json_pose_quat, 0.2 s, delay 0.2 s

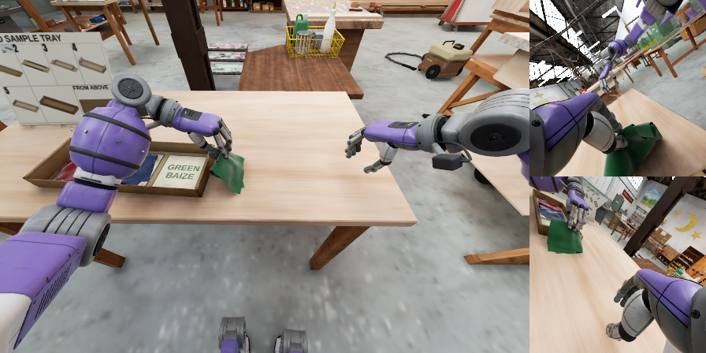R 485 -222 952, 11 8 -99, 81 58 14, 40, tips 15 20 124, 21 74 125, 4 75 125, -13 75 122. L 507 126 941, -1 -37 -93, 4 93 -37, 0, tips 17 -35 125, 21 -51 126, 2 -48 126, -12 -47 122. Base. Camera 172 2 1274, 62 3 -78, 4 -100 0
{"right": {"position": [0.485, -0.222, 0.952], "rotation": [0.029, 0.456, 0.887, 0.062], "gripper": 0.040, "thumb": [0.015, 0.020, 0.124], "index": [0.021, 0.074, 0.125], "middle": [0.004, 0.075, 0.125], "ring": [-0.013, 0.075, 0.122]}, "left": {"position": [0.507, 0.126, 0.941], "rotation": [0.002, -0.022, -0.982, 0.189], "gripper": 0.000, "thumb": [0.017, -0.035, 0.125], "index": [0.021, -0.051, 0.126], "middle": [0.002, -0.048, 0.126], "ring": [-0.012, -0.047, 0.122]}, "base": [0.000, 0.000, 0.000]}

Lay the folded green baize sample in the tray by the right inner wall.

{"right": {"position": [0.485, -0.221, 0.952], "rotation": [0.029, 0.456, 0.887, 0.061], "index": [0.021, 0.075, 0.125]}, "left": {"position": [0.507, 0.127, 0.941], "rotation": [0.002, -0.022, -0.982, 0.190], "thumb": [0.019, -0.072, 0.107], "index": [0.018, -0.029, 0.115], "middle": [0.005, -0.037, 0.119]}, "base": [0.002, 0.039, -0.001]}
